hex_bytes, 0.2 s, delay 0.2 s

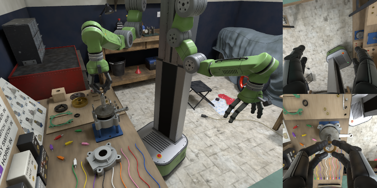R -194 382 670, 0 100 0, 92 0 40, 9, tips 19 -12 146, 18 13 145, -18 12 145, -18 -14 146. L 470 488 594, 0 100 0, -98 0 -20, 126, tips 18 74 147, 18 -74 147, -18 -74 147, -18 74 147. Base. Camera 645, 0 52 85, 100 1 0

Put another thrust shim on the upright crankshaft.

8047FA87E800800800FFF800800800800800800800800800800800800800800800800800800000800800800800800800800800800800800800800800800
